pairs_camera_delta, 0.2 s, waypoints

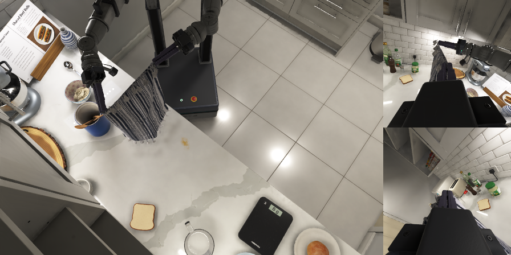R -295 -62 926, 30 92 -24, -60 38 70, 2. L -123 -235 989, -79 60 -12, -60 -80 -4, 2. Camera 1343, 0 -34 -94

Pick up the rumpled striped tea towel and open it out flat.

R: position x=-23 y=-17 z=+7 rotation rx=+0.0 ry=+0.1 rz=+0.2 grip=-2 | L: position x=-22 y=-17 z=+7 rotation rx=+4.4 ry=-1.0 rz=+5.4 grip=-2
